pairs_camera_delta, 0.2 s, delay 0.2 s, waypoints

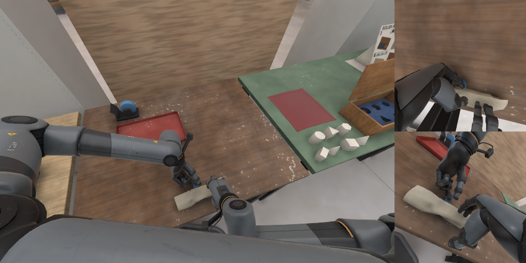R 66 251 603, 0 59 81, -24 -79 57, 67, tips 17 5 124, 27 88 125, 6 88 125, -13 40 66. L -9 211 638, 70 71 11, 55 -43 -72, 10, tips 17 -28 124, 25 -64 125, 6 -44 75, -13 -40 66. Base. Head 6 54. Camera 683, 0 -58 -81

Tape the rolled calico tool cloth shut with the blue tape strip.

R: position x=+1 y=+9 z=+8 rotation rx=-0.2 ry=-0.3 rz=-0.3 grip=+1 thumb thumb_x=+0 thumb_y=+0 thumb_z=+0 index index_x=+1 index_y=+1 index_z=+0 middle middle_x=+0 middle_y=+0 middle_z=+0 ring ring_x=+0 ring_y=+0 ring_z=+0 | L: position x=+0 y=-1 z=+0 grip=-1 thumb thumb_x=+0 thumb_y=+0 thumb_z=+0 index index_x=+0 index_y=-1 index_z=+0 middle middle_x=+0 middle_y=+0 middle_z=+0 ring ring_x=+0 ring_y=+0 ring_z=+0 | base forward=+0 left=+0 turn_left=+0.0
